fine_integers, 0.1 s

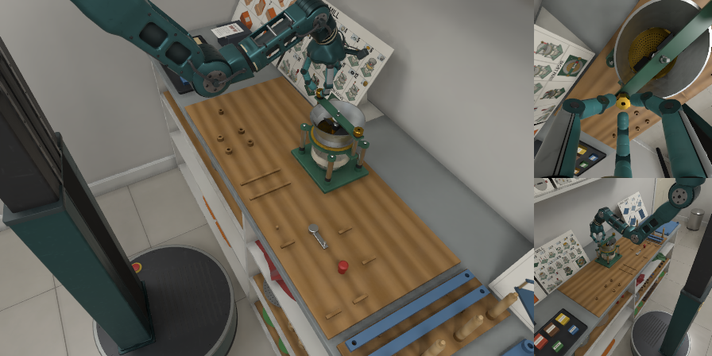R 603 77 236, 0 1 -100, -94 -34 0, 25, tips 0 -21 152, 18 10 152, -18 11 152. Base. Camera 147 -682 864, 24 61 -76, 93 -36 0
60323,7727,23563,-25637,18057,56,2518,0,-2067,15195,1803,1041,15205,-1833,1058,15231,0,0,0

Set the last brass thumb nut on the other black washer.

60316,7736,24207,-25637,18056,64,2898,0,-2305,15201,2010,1145,15208,-1980,1099,15236,1,1,-1
